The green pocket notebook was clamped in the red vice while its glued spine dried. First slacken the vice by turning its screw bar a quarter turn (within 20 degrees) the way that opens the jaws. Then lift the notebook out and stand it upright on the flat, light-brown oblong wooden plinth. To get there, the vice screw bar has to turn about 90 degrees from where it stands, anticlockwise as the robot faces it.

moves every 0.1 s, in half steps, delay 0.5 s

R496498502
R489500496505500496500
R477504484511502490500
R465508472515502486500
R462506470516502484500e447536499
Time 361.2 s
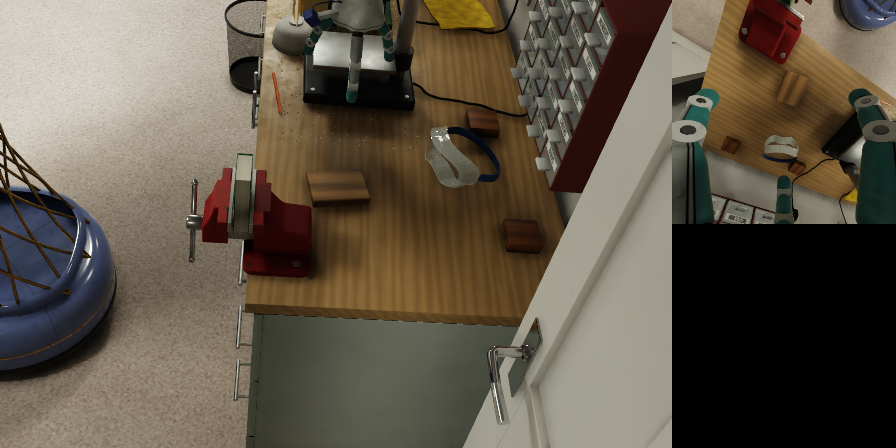C546 R530701538500600500498500600142t500418647i571541647m429541647e465636544

R463506473514502485500e459538518
R465510477513502487500
R466508475510504487500
R463510476509504489500
R463510476509504489500
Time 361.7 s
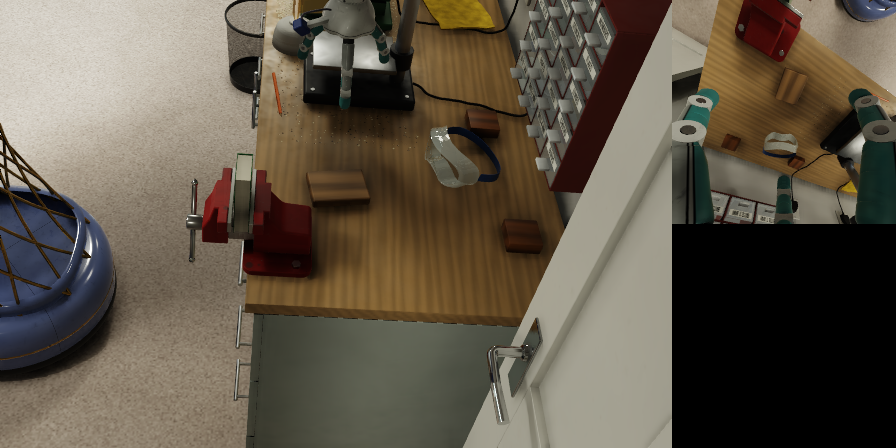C546 R526702534507599507498493600142t500418647i571541647m429541647e458640543

R455514471509504485500
R445520463509504482500
R433526456509506477500
R423532449507508476500
R412542448506508474500
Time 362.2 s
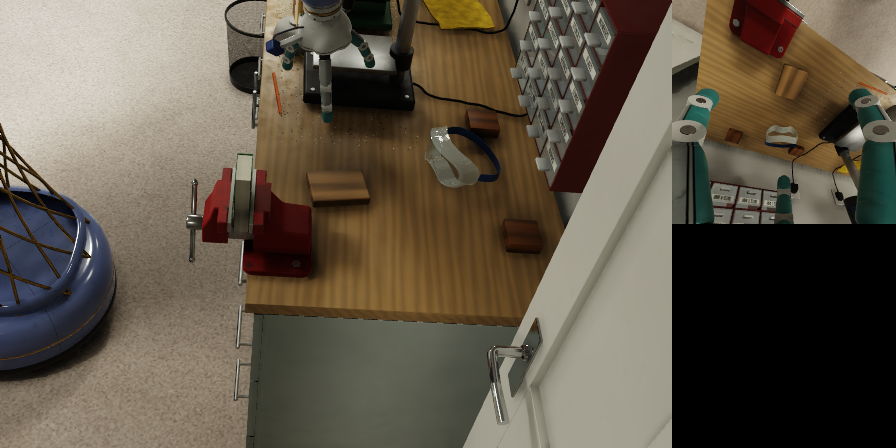C546 R520704529517597516499484599142t500418647i571541647m429541647e451647550

R403548444503508472500
R396556445500510472500
R392560447498510473500e428592504
R389570452496510476500e413616497
R388572457493508477500
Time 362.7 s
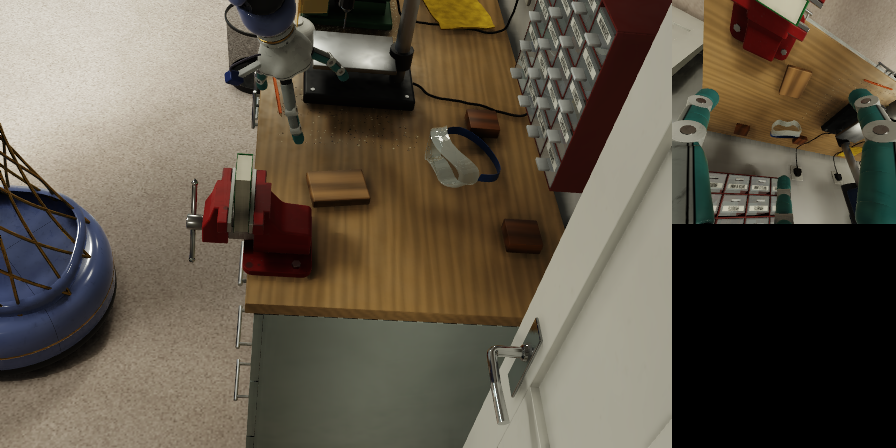C546 R507709519535591521501477597142t500418647i571541647m429541647e442655555

R390578467492506479500
R393580473492506479500
R396584480491506480500
R396586482490506482500e413576520
R399590486489506484500e403594519
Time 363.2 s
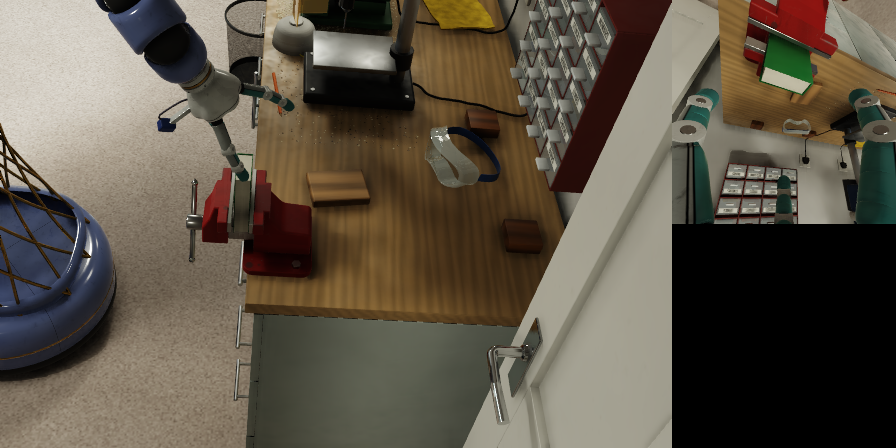C546 R484723508554582518503477597142t500418647i571541647m429541647e425674557

R400594492488504486500e388608519
R402600500487502487500e377616522
R407604503487502487500e372616524
R412606508488500488500e371610525
R419600510490500489500e379594523
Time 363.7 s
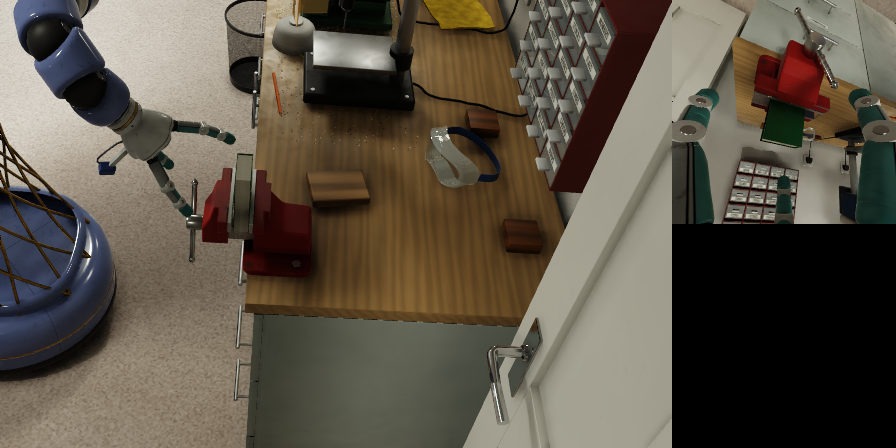C546 R461743502567574509504484599142t500418647i571541647m429541647e406691561

R442572512493500491500
R467538508
R489510503
hold
hold
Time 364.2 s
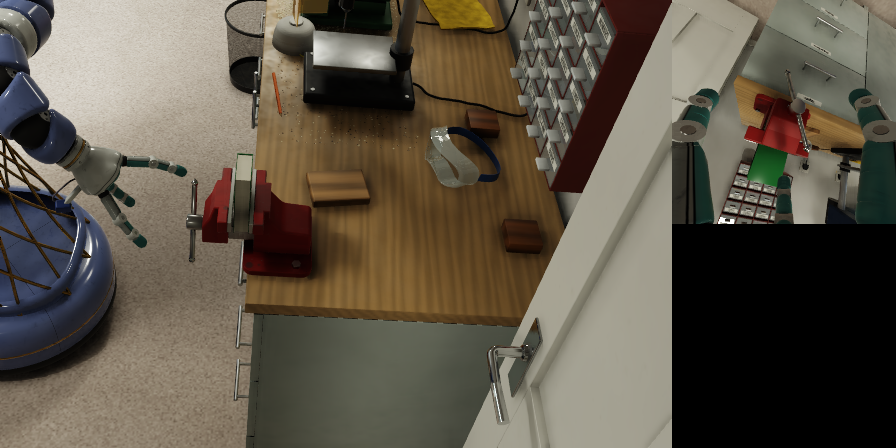C546 R444763502573568503503492600142t500418647i571541647m429541647e380715565

hold
hold
hold
hold
hold
R518508501e490510497
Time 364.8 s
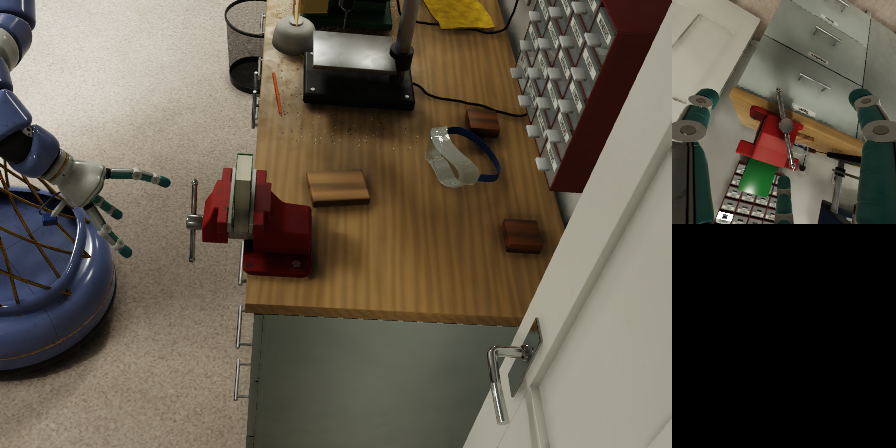C546 R440768503574567502503493600142t500418647i571541647m429541647e375719567

R537520501e486518489
R554528500e482526480
R556530503e483524478
R540526510e480520490
R522518522498502499500e477514507
R508516533e466514517
R501518540e457514517
R499524544e451516512
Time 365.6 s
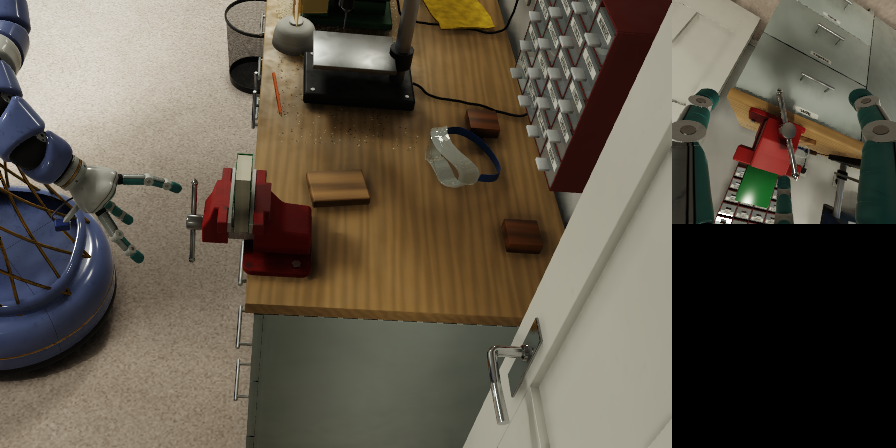C546 R448772503574567502503493600142t500418647i571541647m429541647e372722563

R499528541e449518507
R498534538e451518501
R499538532e451518492
R499542525m504504501e455518485
R499546521m505504501
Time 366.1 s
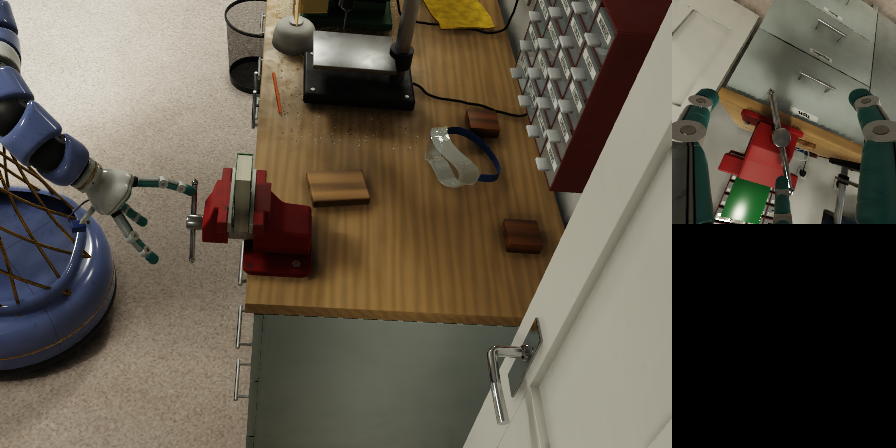C546 R451777509575566501504493600142t500418647i571541647m427538646e365725565

R500546512m506505501
R501548510m506504501e484514484
R500548504m507503502e480512472
R500544500m507502502
R501528498m508501503
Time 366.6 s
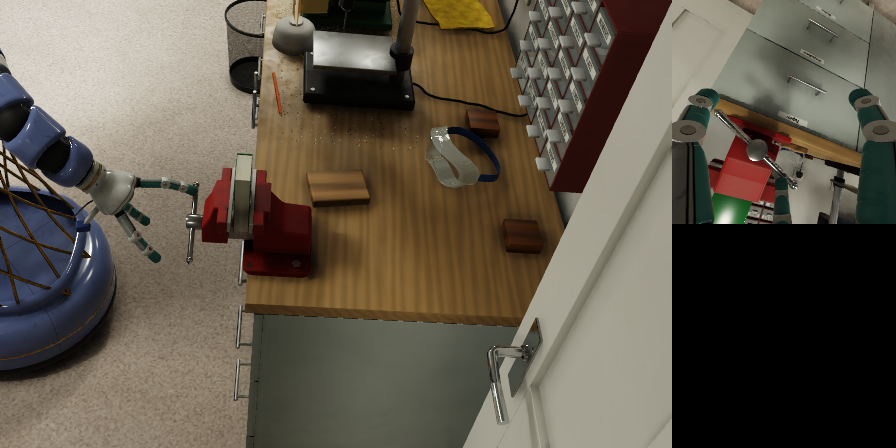C546 R450784514575566502504493600142t500418647i571541647m426540646e355729564

Rm507499503
R499506502m507497503
hold
hold
Rm504497502
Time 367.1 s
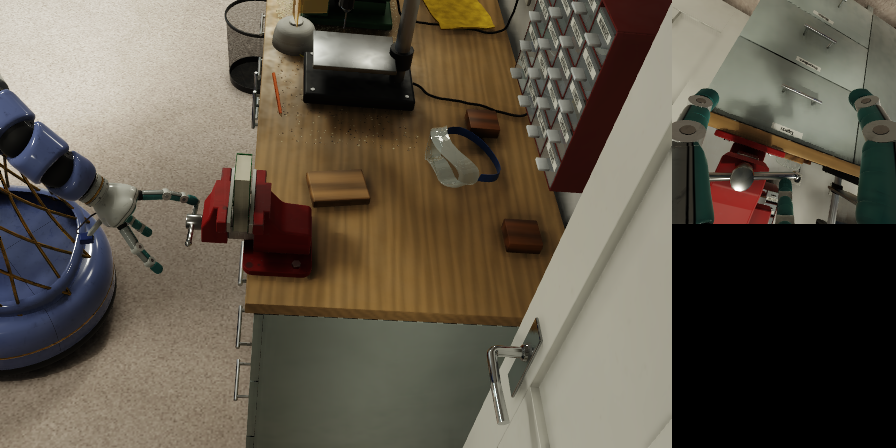C546 R451793514575566502504493600142t500418647i571541647m429545646e352732559

Rm503496501
R499496502m502496501
R486472503501510503500m502495501
R469438505502524504500t500502500i498499500
R461406507503536507500t500504501i495497502m503497501e496466596
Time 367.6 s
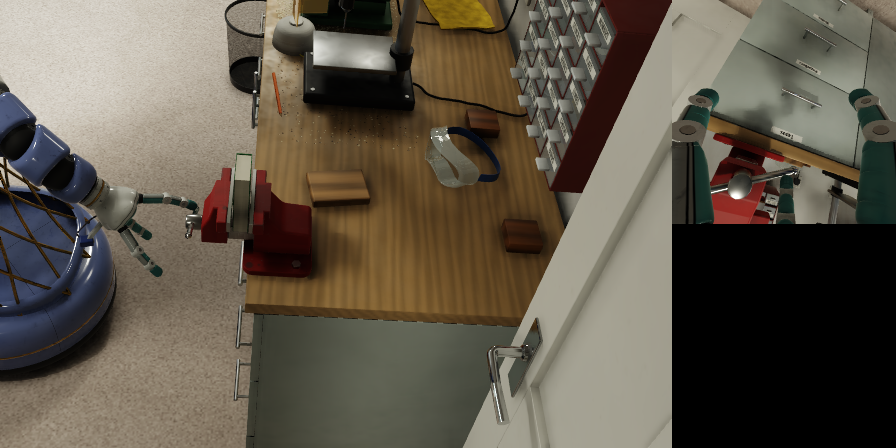C546 R451794514575566502504493600142t500418647i571541647m431544647e352732559

R464386506503544507500t500509503i489494504m508495503
R478386501502544504500t500504500i498499500m500500499e539448607
R487398502502540504500t500508502i490494503m509494502
R497408498502538504500t500500498i502501497m498501497
R501422503502534504500t500501499i501501498m499500498
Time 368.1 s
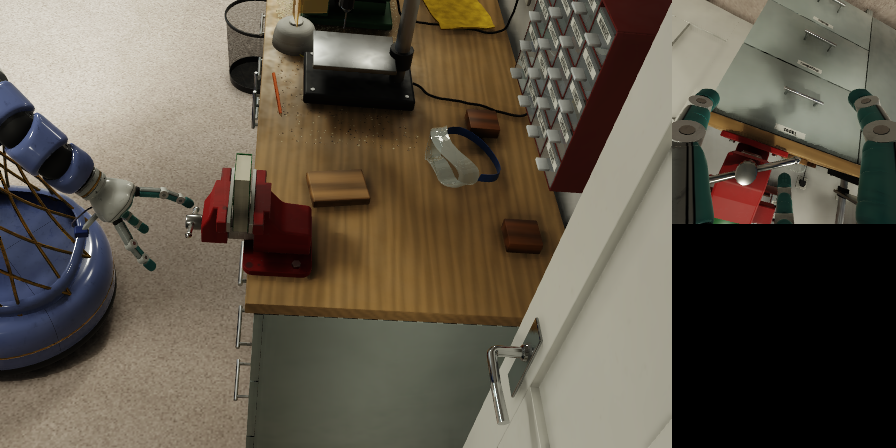C546 R447786515573569495514493599142t500420647i569540647m434539648e350729568

R506430506503530502500t500500498i503502497m497501497
R509436508503526502500t500501500i500500499m501500500e542452546
R512438507502526504500t500509501i489493502m512494502
R516440505502526504500t500504500i497498500m503498500
R519442507501528503500t500502499m499500499
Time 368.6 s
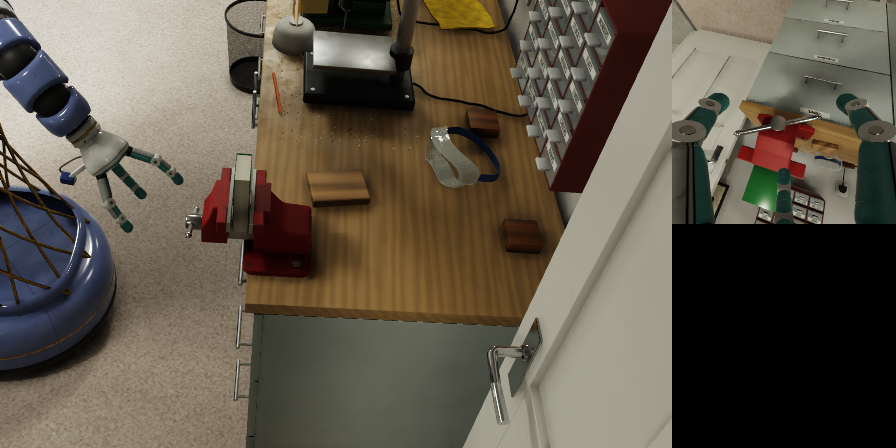C546 R444765515565572476542492590128t500427648i563536648m438536648e360717586

R524444507501528503500t500506500i492495500m507496500e551448535
R533438508501532505500t500500499i500500499m501500499
R542432509503536507500t500502499i498499499m502499499e573448530
R549432511503540507500t500502499i499499499m501499499e573466518
R558432509501542505500t500504500
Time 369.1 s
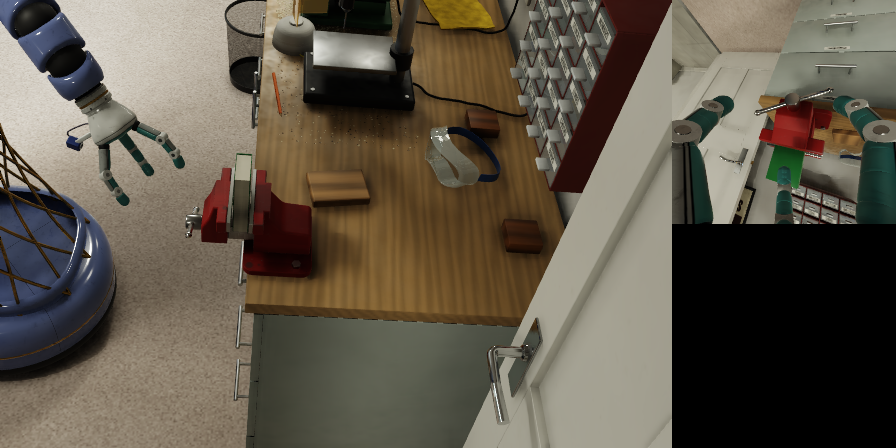C546 R446752515558574465559491580118t500432647i559534648m442533648e369707594

R560438508501542505500t500504500i496498500m504498500e593476509
R568444508503544507500t500504500i496498500m504498500
R571454505504544505500t500509500i496498500m504498500
R577466508506546506500t500503500i496498500m504497500
R582472507504546505500t500508500i496498500m504497500
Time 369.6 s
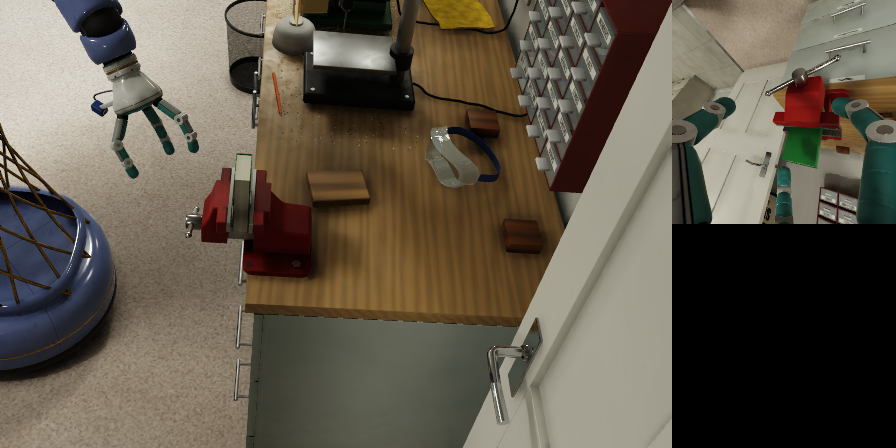C546 R455739516543577453578493562109t500437646i554531647m446531647e383698600

R584486508505546508500t500501500i496498500m504497500
R586496505503544507500i496498500m504498500
R586510505506544506500t500501500i496498500
R572516504504536505500
R543512502505522503500t500503500
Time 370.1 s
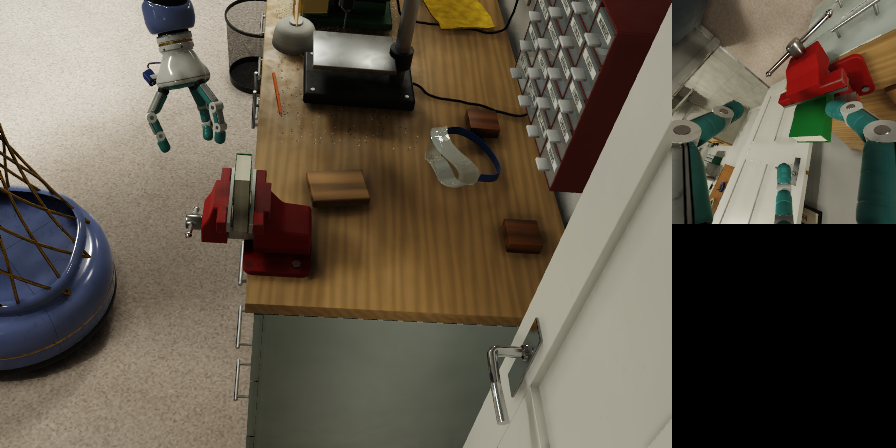C546 R470730517522580444595496532096t500444646i549528647m452528647e408692600

Rt500504500i494496500m507496500
R501500503504502498500t500501500i500499500m501500500
Ri501500500
hold
Rm498501500
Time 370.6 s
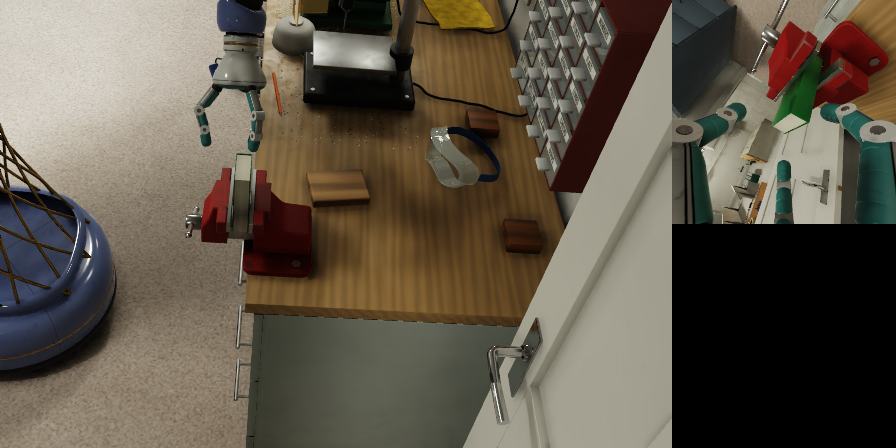C546 R487732518501581442600501503087t500448646i544526647m456526647e430689593

R500510496
R504524486
R504538477
R505544473t500504500i497499500m503498500
R505544473t500505500i496498500
R504540474t500509500i489494499m511494499
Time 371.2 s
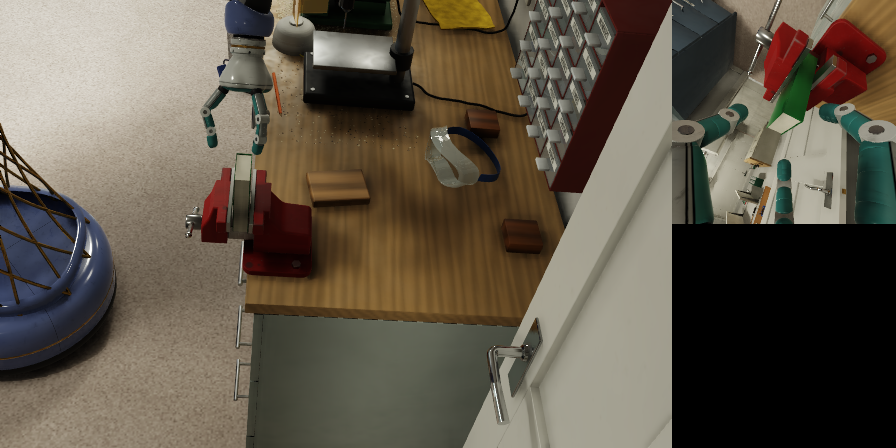C546 R487732518501582443600500502085t500449646i544525647m456525647e431689592

R502528480i494496500m506496500
R500516488t500512500i490494500m510494500
R499506497t500512500i490494500m510494500
Rt500512500i490494500m510494500
Rt500511500i490494500m510494500
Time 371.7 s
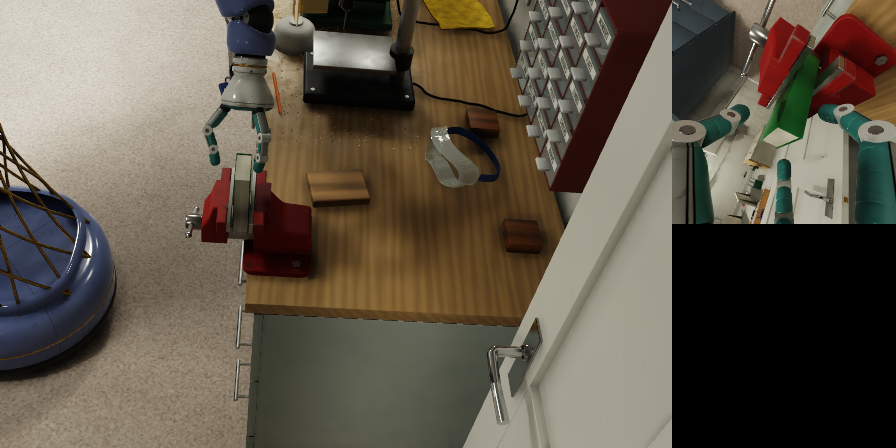C546 R488741512501582443600500502076t500454646i540523647m460523647e431693586

Rt500508498i490495497m510495497
Rt500517494i479488491m521488491
Rt500520491i477486487m523486487
R497496501t500518492i482487490m518487490
R497494501t500519493i491489495m509488495
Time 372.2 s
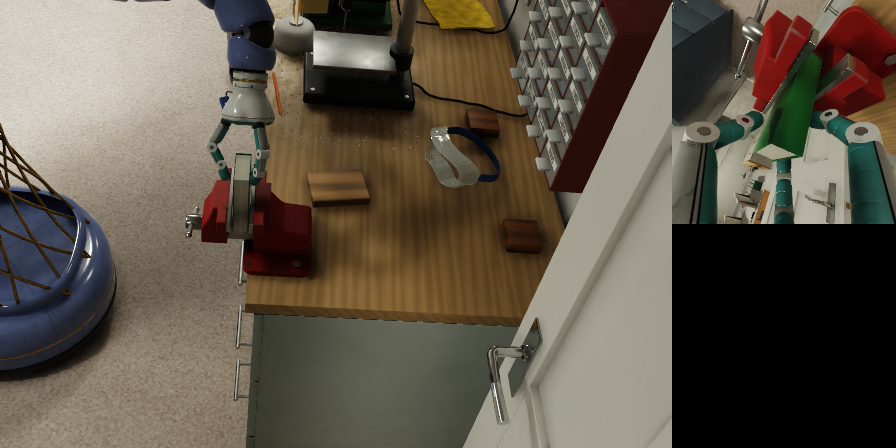C546 R489744510501582443600500502046t500469646i527516647m473516646e431694584

R497474501t500516494i499490499m500490499
R497450501t500514495i503491500m496491500
R498428503t500512496i500494499m500494499e518464513
R498414503t500509497i502496500m497496500
R499412502t500507498i505498501m495498501
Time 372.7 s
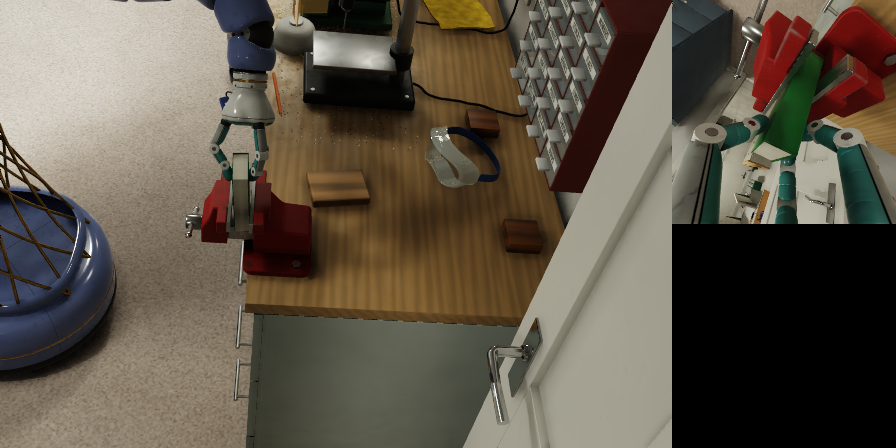C546 R489744510502582443600500502022t500473646i510512641m490512641e431694584

R499416502t500506498i506499502m493499502
R498440503t500505498i507499502m493499502
R496464502i504499501
Rt500504499i501498500m499497500
Rt500506498i497497498m503496498
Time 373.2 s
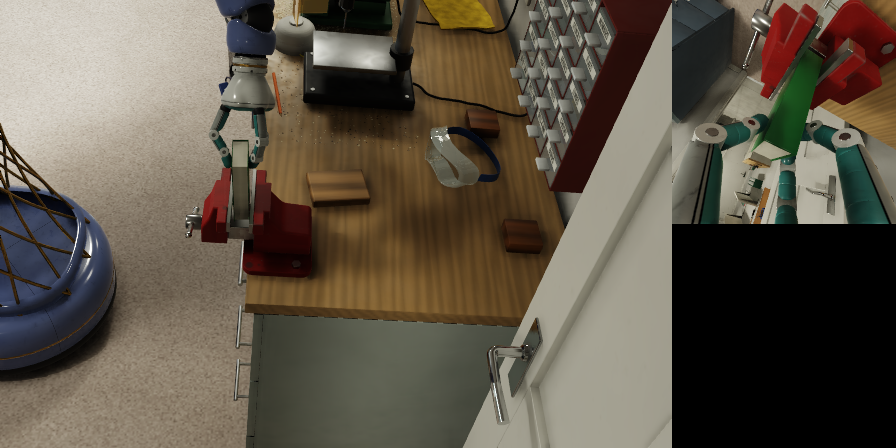C546 R489732510502582443600499502024t500473647i511512643m489512643e434688587

R499496502t500507498i494496497m505495497
Rm505496498
R508498510500496500500t500508498i495497498
R533498531500486500500t500507498i497498499
R559502557500474500500t500506498i499498499m501497499
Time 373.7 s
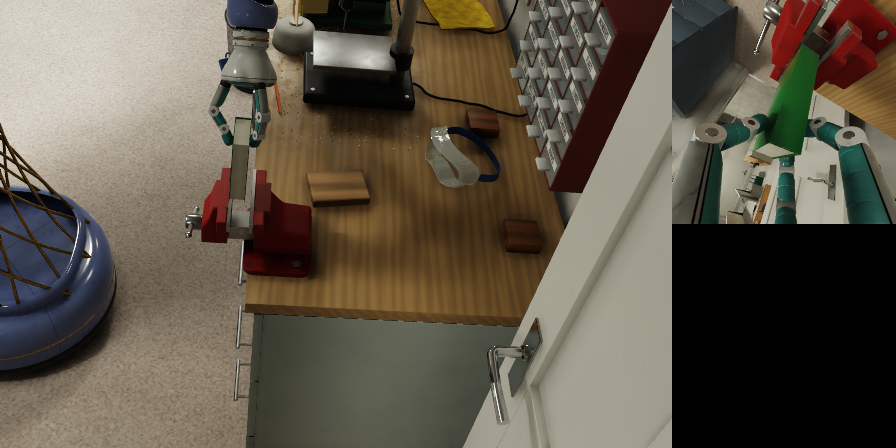C546 R489723510502582443600500502030t500472647i516513645m484514644e436684587

R580502576498464499500t500504499i502499501m499498500
R590504587500458500500t500503499i503499501m497498501
R593504593500456500500i504499501m497498501e509484536
R593504593500454500500t500503499i504499501m496498501
R594502591501454498500i504499501m496499501
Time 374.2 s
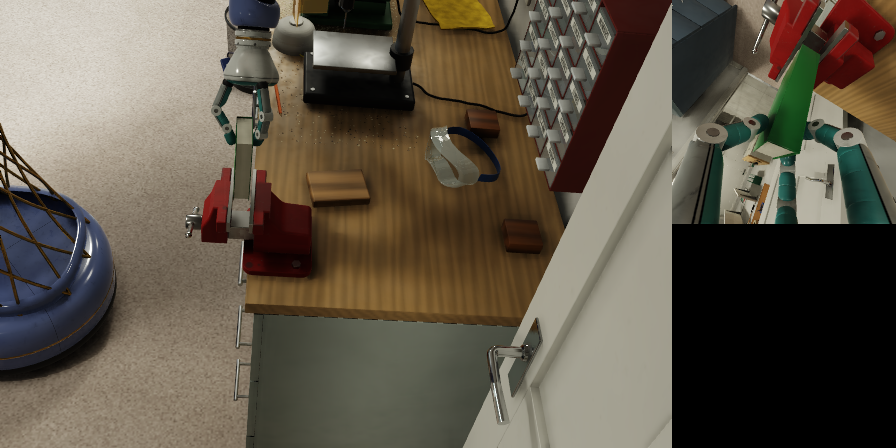C546 R494723514505582443600500509027t500473647i513513644m486514644e436684589

R592506592501454498500i502498500m498498500
R591512589501456498500i499498499m501498499
R585524584501458498500i496498498m503497498
R572546571501464498500i495498498m505497498
R556568559501472498500t500504499i494497498m506497498
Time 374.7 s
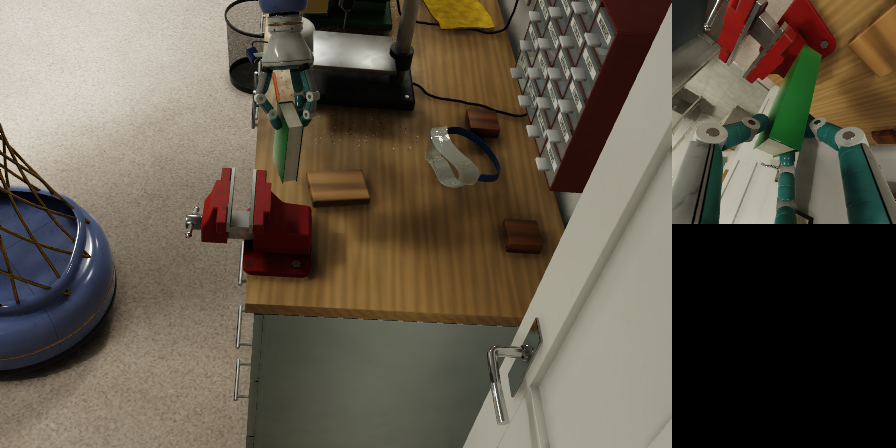C546 R514724532521582447592501539032t500473647i518514645m483514645e439681595

R533588538501482498500
R516598524501488498500t500505499m502497499
R504592512i502499501m498498501
R498574508t500504499i504500501m496498501
R495544504i504499501m495498501
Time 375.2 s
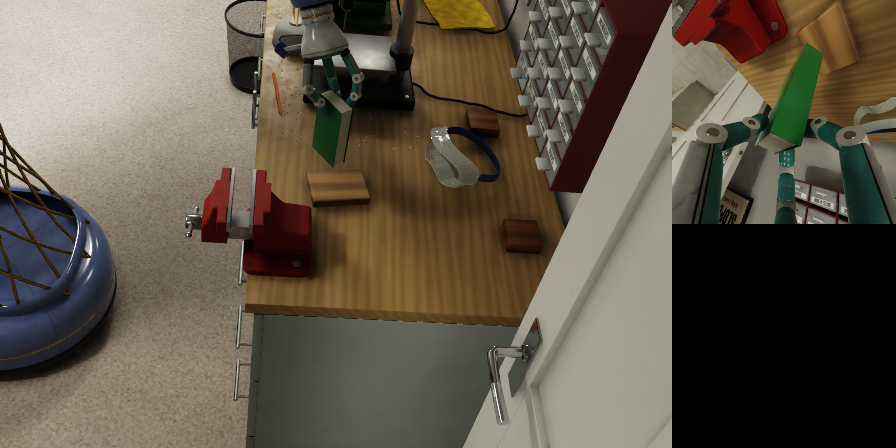C546 R531730547534582454579501561030t500473647i516513644m484514644e443681596

Rt500503499i504499501
Ri504499501m496498501
hold
hold
Rm498499500
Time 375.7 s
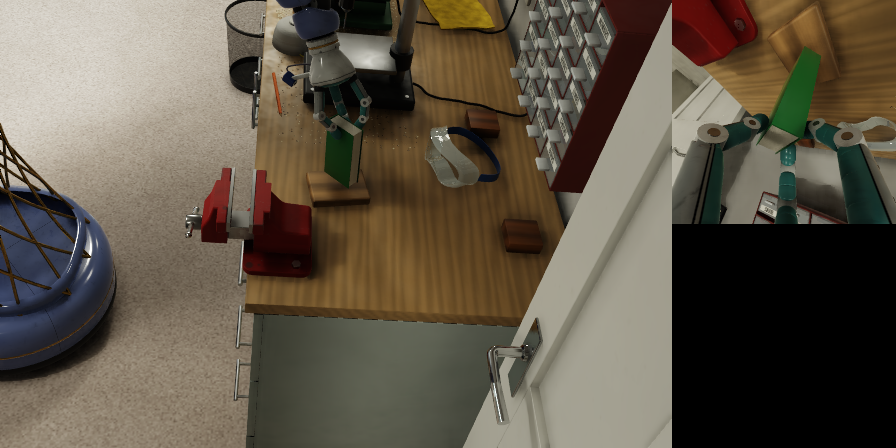C546 R535748552537582456575501566030t500473648i515513645m485514645e442689592

Ri501499500
hold
R498496503i499498500m500498500
Ri497497499m503497499
Ri496497499m504497499
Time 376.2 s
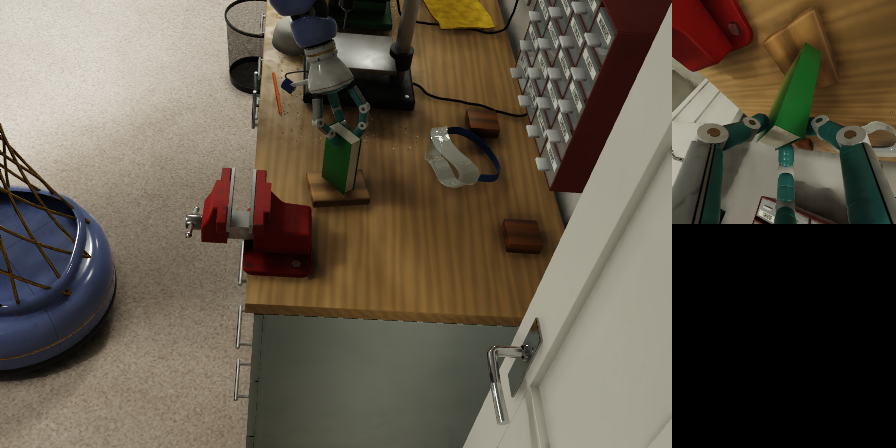C546 R535750551538582457575500566034t500473648i519514646m481514646e442690592

Ri498498499m502498499
Ri500499500m500499500
hold
Rt500502499
Rt500501500i500499500m501500500
Rt500498500i501501500m499501500
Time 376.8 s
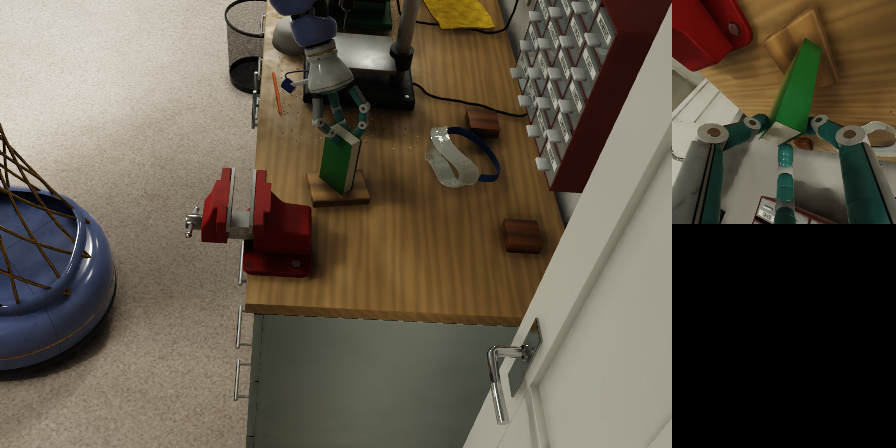C546 R535750552538582457575500566034t500472648i519514646m481514646e442690592

Rt500496500i503502500m497502500
Rt500492500i508504500m492504500
Rt500482499i518509500m482509500
Rt500480499i521510500m479510500
Ri517508500m483508500
hold
Rt500498500
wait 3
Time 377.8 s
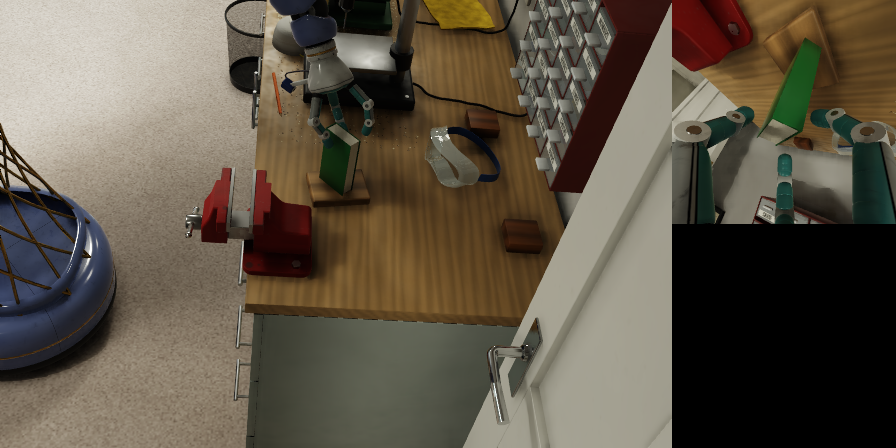C546 R535750552538582457575500566078t500451647i540524646m460524646e442690592

hold
R497496501
hold
R496488502t500497500i504502500m496502500
R493474508e499484513
R487454513t500492500i508504500m492504500
R483440518
R478426524t500492500i507504500m493504500
R475414527t500487500i514508500m486508500
R472408527t500493500i506504500m494504500e487454548
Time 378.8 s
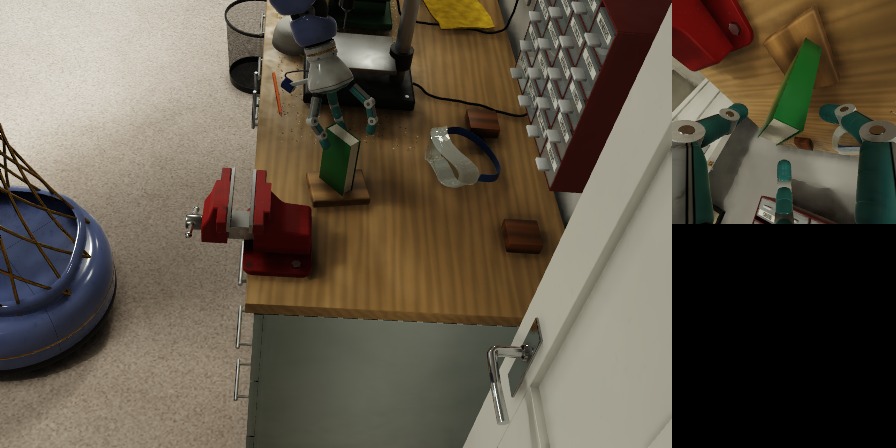C546 R534749552538582457575500566088t500447647i545526646m455526646e441689593

R475414527t500485500i513508500m487508500
R481434524t500487500i511507500m489507500
R489460514
R493482508t500495500
Rt500498500i501500500m499500500
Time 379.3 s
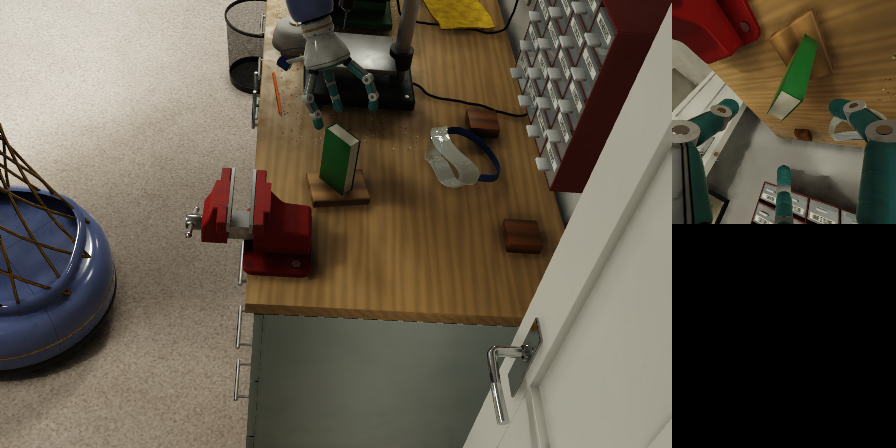C546 R531734555539582457575499566118t500434647i558533647m442534647e438682601

hold
hold
hold
hold
hold
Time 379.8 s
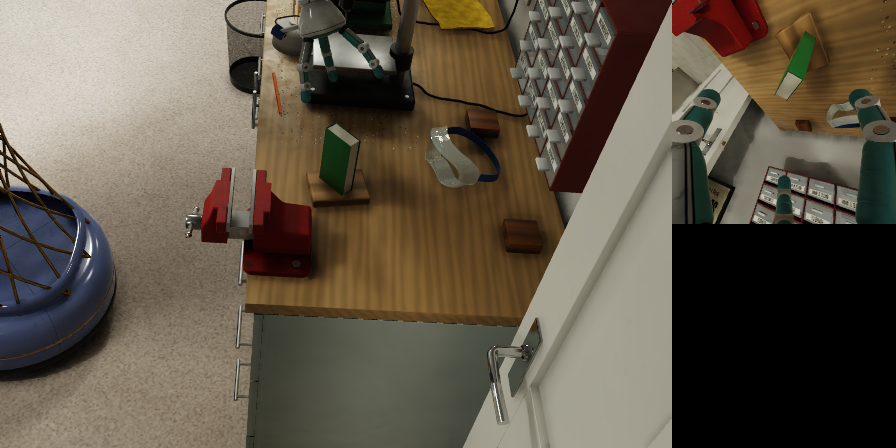C546 R528724558538582457575500566142t500419647i571541647m429541647e437677605

hold
hold
hold
hold
hold
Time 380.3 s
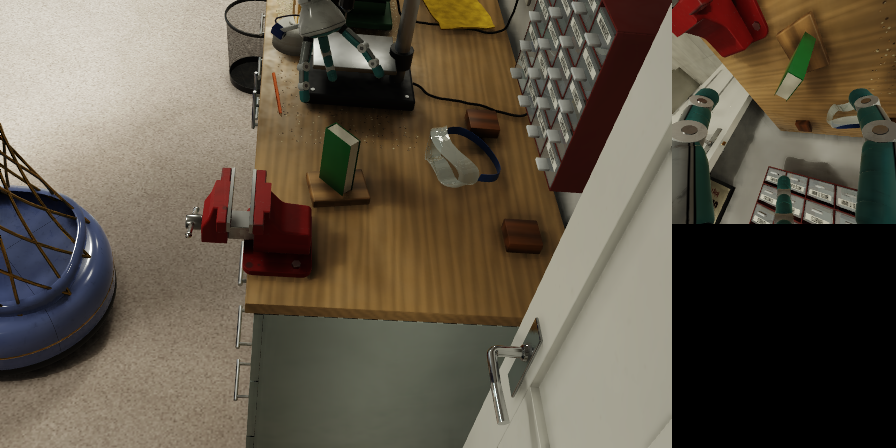C546 R528724559538582457575500566142t500418647i571541647m429541647e437677605

hold
hold
hold
hold
hold
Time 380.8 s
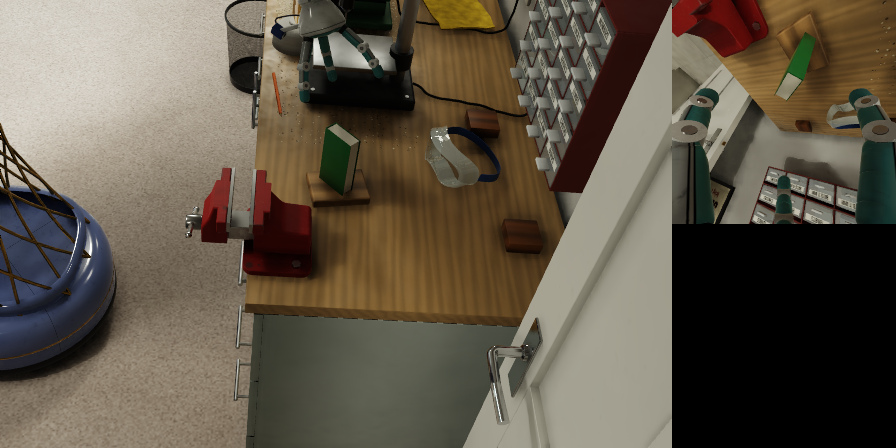C546 R528724559538582457575500566142t500418647i571541647m429541647e437677605

done
